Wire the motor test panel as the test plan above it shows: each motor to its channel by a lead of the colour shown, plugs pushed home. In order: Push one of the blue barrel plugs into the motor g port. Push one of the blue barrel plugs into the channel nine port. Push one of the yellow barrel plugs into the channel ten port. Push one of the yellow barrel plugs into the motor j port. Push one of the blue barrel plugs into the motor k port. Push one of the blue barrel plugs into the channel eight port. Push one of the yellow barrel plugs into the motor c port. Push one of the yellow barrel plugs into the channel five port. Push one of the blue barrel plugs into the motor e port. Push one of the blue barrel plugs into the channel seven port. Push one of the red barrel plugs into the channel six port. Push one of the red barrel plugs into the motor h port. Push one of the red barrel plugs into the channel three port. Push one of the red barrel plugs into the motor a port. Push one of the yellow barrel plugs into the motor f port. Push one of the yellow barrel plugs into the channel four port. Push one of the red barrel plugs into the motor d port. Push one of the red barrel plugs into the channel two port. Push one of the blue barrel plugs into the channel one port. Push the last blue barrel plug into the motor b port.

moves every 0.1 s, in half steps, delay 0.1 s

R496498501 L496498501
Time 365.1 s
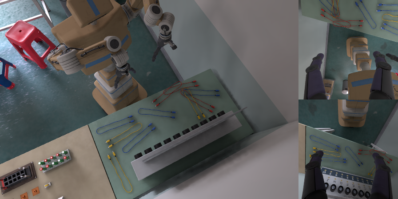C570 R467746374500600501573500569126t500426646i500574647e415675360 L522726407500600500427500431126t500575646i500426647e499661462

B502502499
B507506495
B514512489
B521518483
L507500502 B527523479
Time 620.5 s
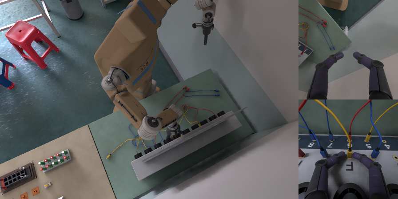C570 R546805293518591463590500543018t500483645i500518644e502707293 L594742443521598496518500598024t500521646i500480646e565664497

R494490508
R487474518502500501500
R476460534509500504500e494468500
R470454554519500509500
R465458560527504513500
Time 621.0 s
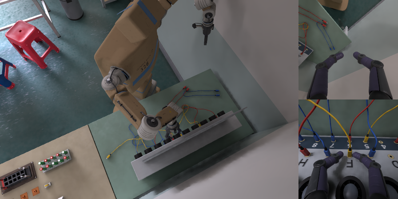C570 R543801297517592466590499543024t500479646i500520646e501703292 L594742443521598496518500598024t500521646i500480646e565664497

R467468551529512513500
R466480535526522511500
R466490520521530508500
R462496507516534506500
R454500499516534504500
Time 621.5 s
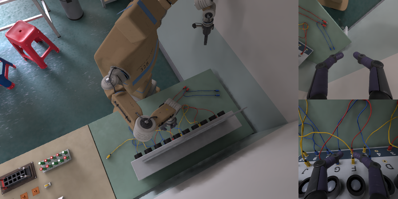C570 R534794309505599485595499530024t500479646i500520646e496699289 L594742443521598496518500598024t500521646i500480646e565664497

R444502495513534502500
R434504494513534501500
R423504491513534501500e425510465
R410500484513534501500e407508466
R404498478513534501500
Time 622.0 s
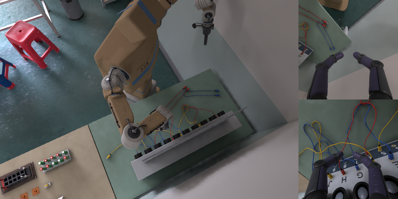C570 R519795308501600497600499498024t500479646i500520646e481701281 L594742443521598496518500598024t500521646i500480646e565664497

R399500475510532499500
R397500469510530499500
R402498464510528499500
R402500464508526500500
R403504466508524498500
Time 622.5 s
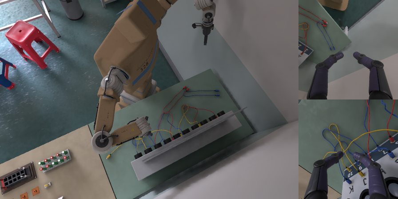C570 R493795300503600507595499469024t500479646i500520646e445708276 L594742443521598496518500598024t500521646i500480646e565664497

R405510467506524498500
R406516465502522501500e400530550
R409524458501520502500e418504549
R408532449499518502500e432488547
R412534448498516501500e448476538
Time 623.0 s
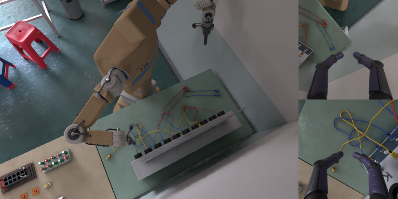C570 R468800289507599512587500450024t500479646i500520646e414718288 L594742443521598496518500598024t500521646i500480646e565665497

R413534450498518501500e459474533
R409536451496518501500
R413536457496516501500
R416538460497516503500
R422542460495516504500
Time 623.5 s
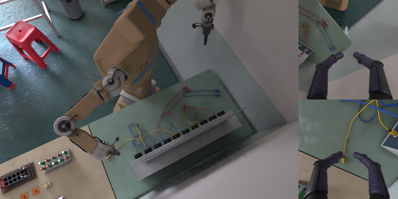C570 R444810275508599510578500437024t500479646i500520646e403713297 L594742443521598496518500598024t500521646i500480646e565665497

R439544470492512507500
R468540484485506513500
R490530495485502513500
R501512502
hold
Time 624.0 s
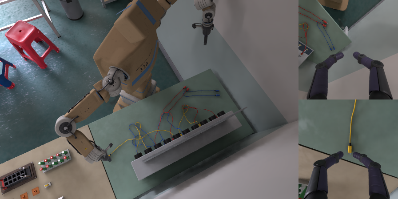C570 R432821268501600502572500431024t500479646i500520646e403715296 L594742442521598496518500598024t500521646i500480646e565665497

hold
hold
hold
hold
R503496503
hold
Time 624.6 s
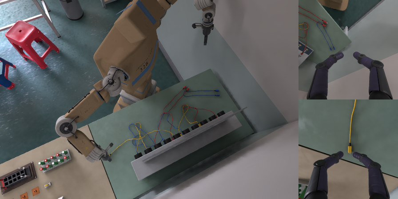C570 R432822268501600501572500430024t500479646i500520646e403715296 L594742442521598496518500598024t500521646i500480646e565665497

hold
R499498502
hold
R499500502
R499508502
R500520500500498500500
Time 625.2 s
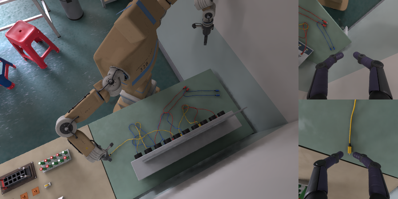C570 R432822268501600501572500430024t500479646i500520646e403715296 L594742443521598496518500598024t500521646i500480646e565665497

R502530499500496500500e515516487
R500536500498496501500e518516484
R500532500498496501500e522508481
R500522500498496501500e522500481
R499510502e508500493
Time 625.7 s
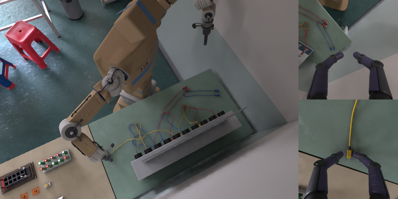C570 R432830267500600501574500433024t500479646i500520646e408717292 L594742442521598496518500598024t500521646i500480646e565664497

hold
Rt500499500
Ri500501500
Rt500504500i500496500
hold
hold
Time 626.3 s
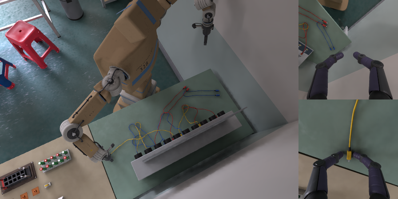C570 R432832267500600500575500433024t500480646i500520646e409717291 L594742443521598496518500598024t500521646i500480646e565664496

Rt500505500i500496500
Rt500505500i500496500
hold
R504500501t500506500i500496501e507494494
R504498499t500506500i500496501e507492494
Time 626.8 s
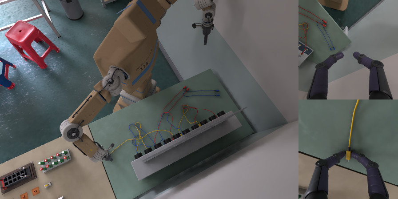C570 R432832268499600500575501433014t500483646i500514646e409717291 L594742443521598496518500598024t500521646i500480646e565664496

Rt500506500i500495500e503494497
R501498502t500506498i500493497
R499496502t500516492i500478488e505492494
R499482502t500525485i500465477e496486501
R501466504t500527483i500462473e484482511
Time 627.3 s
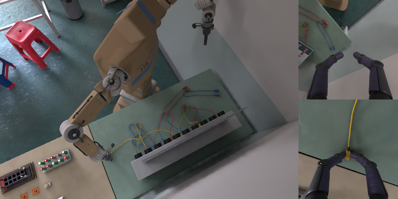C570 R432831267500600500575500433007t500488646i500511647e410716290 L594742443521598496518500598024t500521646i500480646e565664496

R501452504t500527484i500461474
R501444502t500526485
R501450502
R499464502
R499480502
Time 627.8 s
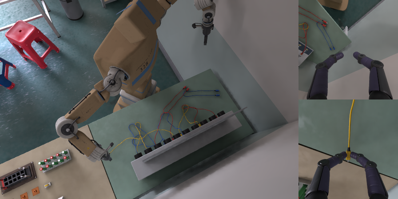C570 R433820267500600500575500433005t500489645i500511646e405711295 L594742443521598496518500598024t500521646i500480646e565664497

hold
hold
hold
Rt500519491i500481488
Rt500520489
Ri500480487
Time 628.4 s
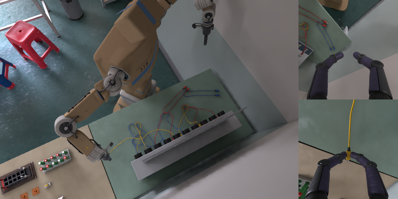C570 R433818268500600500575500433006t500491645i500513646e404710295 L594742443521598496518500598024t500521646i500480646e565664497

Rt500518490
Rt500516491i500477487
Ri500478487
Rt500517491
hold
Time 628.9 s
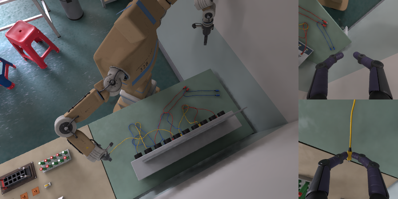C570 R433818267500600500575500433006t500492644i500515645e404710295 L594742443521598496518500598024t500521646i500480646e565664497

hold
R499472502
R502446508500496500500
R508434527500486500500
R517432545500472500500e475482530
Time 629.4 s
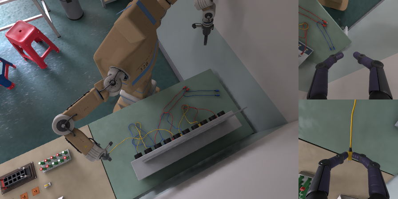C570 R433811268500600500576500435006t500493644i500516644e402708297 L594742442521598496518500598024t500521646i500480646e565664497

R520448555500464500500
R522468560502462501500
R527488563502460501500
R528506563502460499500
R525528559502464499500
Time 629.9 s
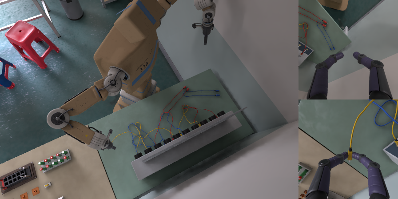C570 R439803283500600500593500464006t500493644i500516644e398704302 L594742443521598496518500598024t500521646i500480646e565665496

R521548552500466500500
R514566535500476500500e521528471
R507574517501488498500e525532470
R502562506e522526475
R499546504
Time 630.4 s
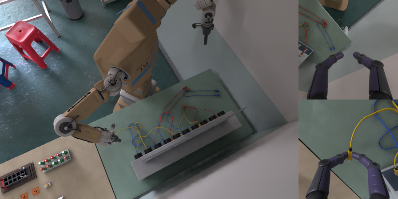C570 R443819292500600501599500485006t500493644i500516644e404710296 L594742443521598496518500598024t500521646i500480646e565665496

R499544504
R501548504e542510465
R501538502e542504465
R499526504
R499512504
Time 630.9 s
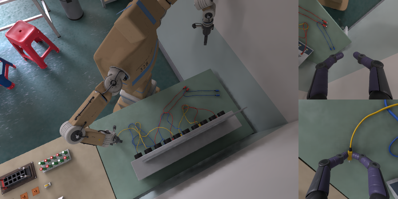C570 R444831292500600501599500485006t500493644i500516644e413713288 L594742442521598496518500598024t500521646i500480646e565665497

R499500502498500501500
hold
hold
Rt500512494i500482492
Rt500504498i500494498
Rt500499500i500501500
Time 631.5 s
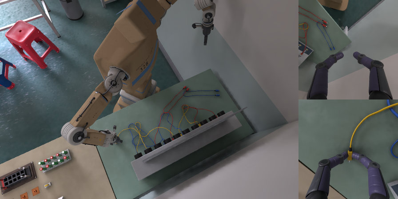C570 R444832292500600500599500485006t500493644i500516644e414714287 L594742443521598496518500598024t500521646i500480646e565664497

R499498502t500497500i500503500
Rt500497500i500503500
hold
Rt500497500
Rt500492501i500500501
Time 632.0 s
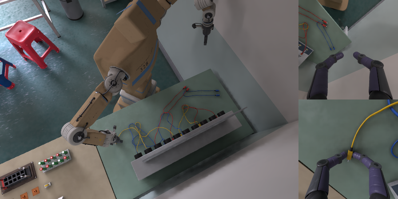C570 R444832292500600500599500485014t500489644i500519645e414714287 L594742443521598496518500598024t500521646i500480646e565664497

Rt500492501
Rt500493502i500500502
R499494502
R499482504496500501500
R500472506490500501500t500499500e492486507
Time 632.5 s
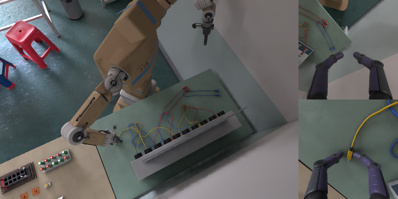C570 R443831292500600500599500485023t500480646i500520647e414714287 L594742442521598496518500598024t500521646i500480646e565664497

R500472508478500504500e502488499
R500476508470500504500i500501500e514494492
R500480508466500506500e523504485
R503480510464500506500e530518483
R507480508464500504500e535524475
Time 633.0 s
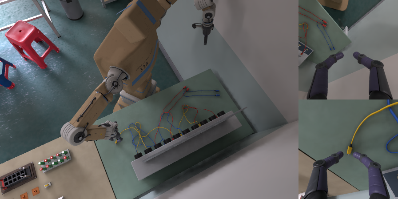C570 R444825293496597477599500485025t500479646i500521647e415712287 L594742443521598496518500598024t500521646i500480646e565664496

R505482511468500503500
R500484508476500505500
R497490503488500503500
hold
hold
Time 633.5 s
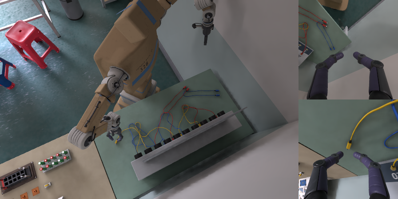C570 R444822294493591459599501484025t500479646i500521647e422717283 L594742443521598496518500598024t500521646i500480646e565664496

hold
R506490500504496499500e494494502
R510480493506494498500e492482502
R509474487506496500500e492482502
R502474485506496500500e489482505 Le500502500
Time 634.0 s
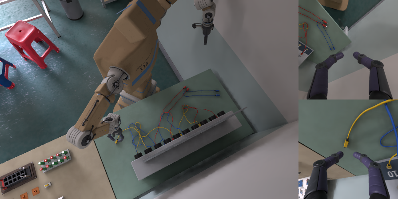C570 R446819293495592461599500487025t500479646i500521647e421716283 L594742443521598496518500598024t500521646i500480646e565664496

R514458471512488499500e468460520
R519436457521480500500e446448536
R533414447525476499500
R537412448525474501500
R551414452523472502500
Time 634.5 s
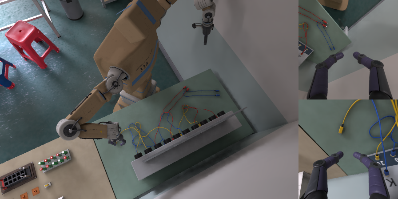C570 R453804283500597476600500503025t500479646i500521647e411705290 L594742443521598496518500598024t500521646i500480646e565664497

R564418456519470501500
R575426470515468500500e545498468
R575436485509470502500e557500461
R572446496507472502500e557502461
R559458504504478501500e552492470
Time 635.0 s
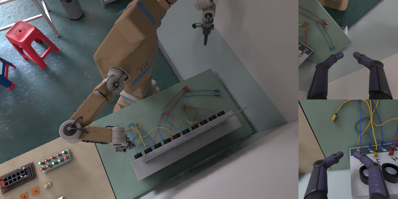C570 R470785275503599490596500529025t500479646i500521647e417702287 L594742442521598496518500598024t500521646i500480646e565665496

R549466511504484501500e546480478
R545468512504486499500e544474485
R549464513504484499500e545460489
R556454521502482499500e556424500
R565446531504480499500e571396515
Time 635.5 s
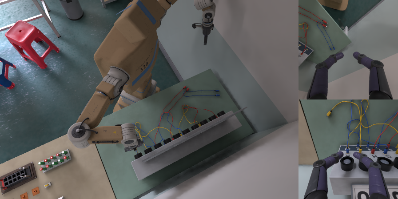C570 R484776277503600495590500544025t500479646i500521647e429696282 L594742442521598496518500598024t500521646i500480646e565664497

R574438539504478499500e573398523
R577434542501478498500
R580434548499476496500
R580438552498478492500
R580444554495480491500
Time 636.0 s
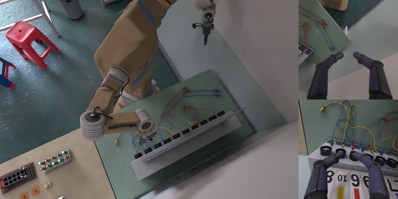C570 R503760288504600495579500561025t500479646i500521647e448672288 L594742443521598496518500598024t500521646i500480646e565664497

R581446556493480490500
R579448556491480490500e555472526
R576448555493482490500e554490514
R562456549493486490500e546498509
R542468536496490493500e533500507
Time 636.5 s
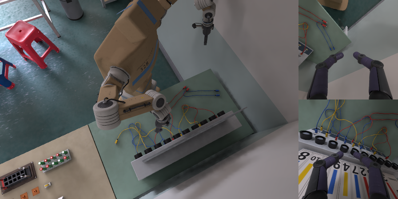C570 R525747303513599490568499574025t500479646i500521647e463662296 L594742443521598496518500598024t500521646i500480646e565664497

R520480519498492494500e520502503
R506490507
hold
R498498499500500500500
hold
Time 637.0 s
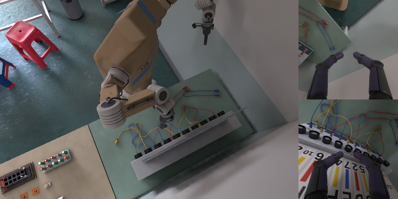C570 R529744306516598489564498577025t500479646i500521647e467662297 L594742443521598496518500598024t500521646i500480646e565664497

hold
B499500497
B498499490
B497498482
B496498475
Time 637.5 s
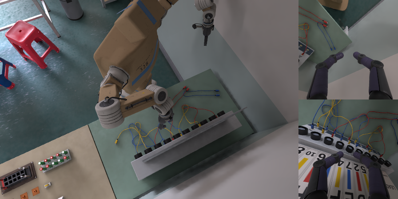C570 R526744305515598488566499575025t500479646i500521647e465662297 L594742441521598496520500598024t500521646i500480646e565664496

B494498468
B492497460
R497498503 B491496453
B490496446
B489495440
